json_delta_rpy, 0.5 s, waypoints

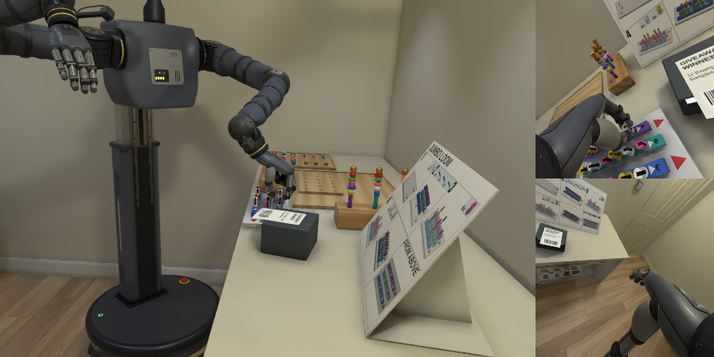R 415 -400 351, 0 0 -100, 98 -18 0, 96, tips 15 -30 113, 21 123 113, 4 124 114, -13 124 110, -29 118 91. L 602 45 65, 3 2 -100, -69 -72 -4, 3, tips 15 -37 124, 24 -54 125, 7 -57 125, -10 -42 58, -22 -41 53. Base. Camera 1311 -761 410, -66 70 -26, 72 69 4

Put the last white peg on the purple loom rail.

{"right": {"position": {"x": 0.4, "y": -0.6, "z": 0.3}, "rotation": {"roll": 0.4, "pitch": 0.2, "yaw": 0.0}, "thumb": {"thumb_x": -0.1, "thumb_y": -0.3, "thumb_z": -0.2}, "index": {"index_x": 0.0, "index_y": 0.5, "index_z": -0.5}, "middle": {"middle_x": 0.0, "middle_y": -0.5, "middle_z": -0.2}, "ring": {"ring_x": 0.1, "ring_y": -0.2, "ring_z": 0.5}, "little": {"little_x": -0.3, "little_y": 1.2, "little_z": -1.3}}, "left": {"position": {"x": 0.4, "y": -0.2, "z": -4.7}, "rotation": {"roll": 0.2, "pitch": -0.2, "yaw": 0.7}, "grip": 0.00, "thumb": {"thumb_x": -0.7, "thumb_y": -5.0, "thumb_z": -0.7}, "index": {"index_x": -0.4, "index_y": 1.8, "index_z": -0.9}, "middle": {"middle_x": -0.1, "middle_y": 2.9, "middle_z": -1.2}, "ring": {"ring_x": 0.7, "ring_y": 0.6, "ring_z": -0.2}, "little": {"little_x": 0.9, "little_y": 0.0, "little_z": -0.3}}, "base": {"forward": 0.0, "left": 0.0, "turn_left": 0.1}}
